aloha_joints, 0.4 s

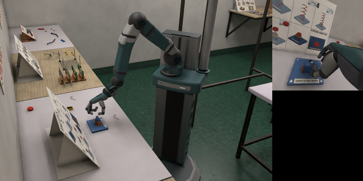R joints 40 39 127 -32 31, 476 -308 62, 36 10 -93, 43 -90 7, 16, tips 17 25 106, 17 68 108, 6 43 74. Torso joints 705. Base. Camera 1541 435 916, -80 -37 -47, -42 91 2
[0.696, 0.686, 2.216, -0.558, 0.545, 0.17, 0.017, 0.025, 0.106, 0.017, 0.068, 0.108, 0.006, 0.043, 0.074, 0.705, 0.000, 0.000, 0.000]

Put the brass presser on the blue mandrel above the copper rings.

[0.712, 0.608, 2.206, -0.434, 0.586, 0.04, 0.017, 0.033, 0.107, 0.017, 0.062, 0.108, 0.006, 0.043, 0.075, 0.705, 0.000, 0.000, 0.000]
